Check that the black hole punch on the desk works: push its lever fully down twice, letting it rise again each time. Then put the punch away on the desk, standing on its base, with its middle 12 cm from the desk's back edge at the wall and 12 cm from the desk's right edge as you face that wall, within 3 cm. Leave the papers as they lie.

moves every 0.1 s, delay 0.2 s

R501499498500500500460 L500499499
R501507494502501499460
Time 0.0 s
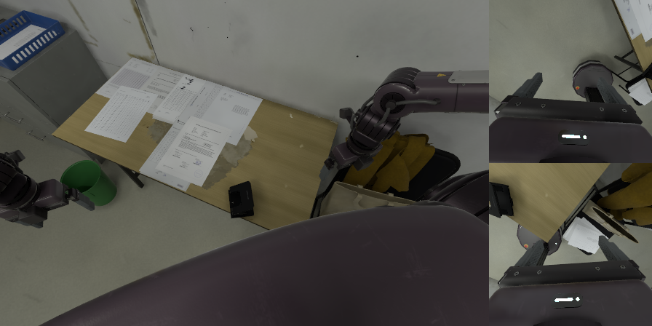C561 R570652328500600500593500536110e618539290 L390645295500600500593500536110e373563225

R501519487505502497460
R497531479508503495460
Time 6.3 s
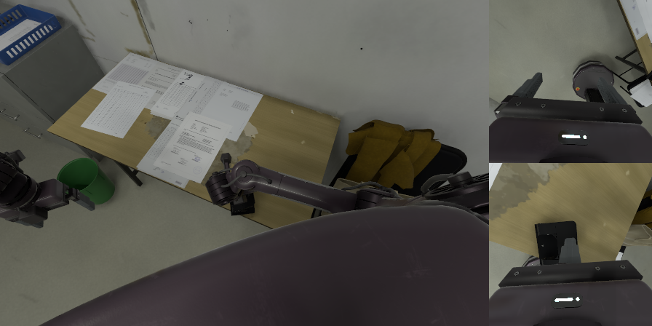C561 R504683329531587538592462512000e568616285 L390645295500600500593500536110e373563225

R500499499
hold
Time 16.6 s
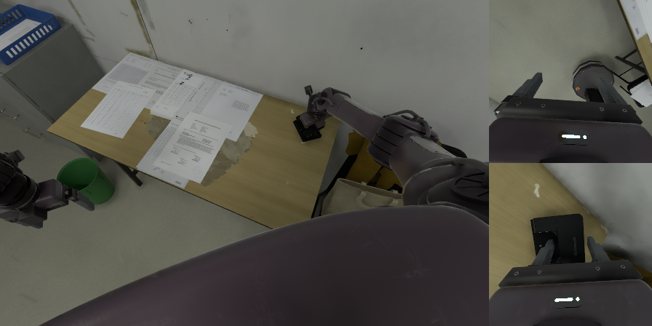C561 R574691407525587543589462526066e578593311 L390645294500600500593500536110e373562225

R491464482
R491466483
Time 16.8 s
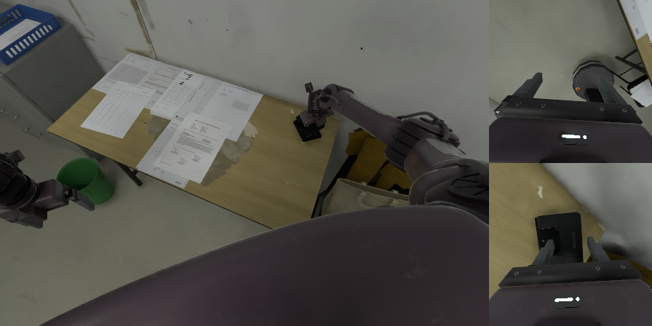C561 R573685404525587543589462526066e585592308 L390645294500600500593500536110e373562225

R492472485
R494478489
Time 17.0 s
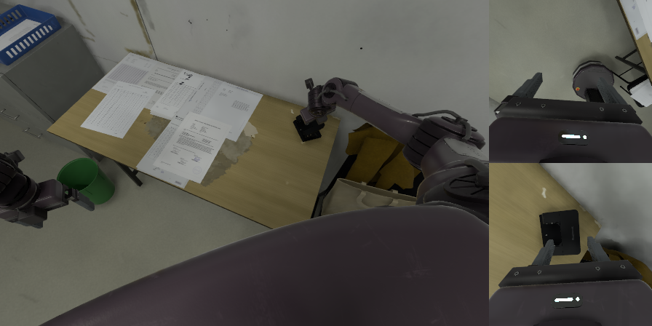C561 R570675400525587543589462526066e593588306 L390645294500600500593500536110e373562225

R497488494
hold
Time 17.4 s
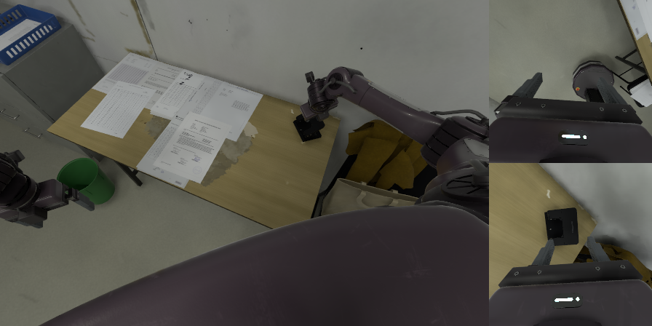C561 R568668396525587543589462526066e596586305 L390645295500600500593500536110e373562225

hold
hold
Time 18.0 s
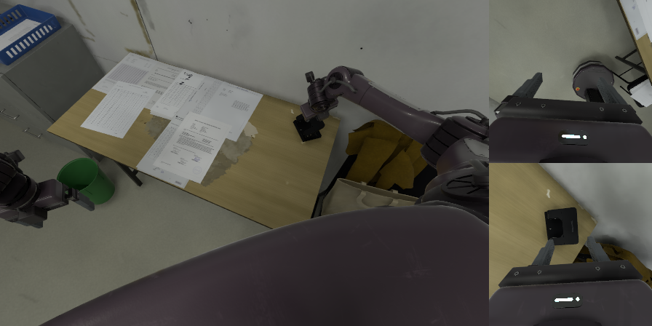C561 R568668396525587543589462526066e596586305 L390645294500600500593500536110e373562225

hold
hold
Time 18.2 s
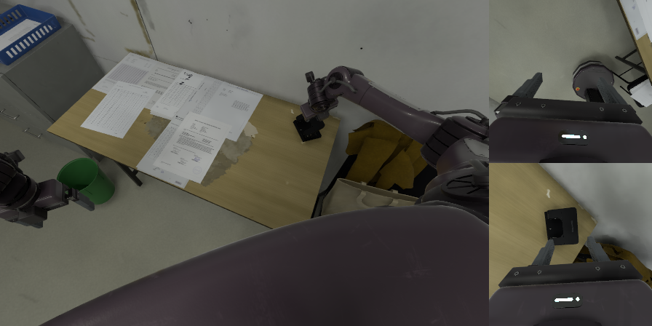C561 R568668396525587543589462526066e596586305 L390645294500600500593500536110e373562225

done
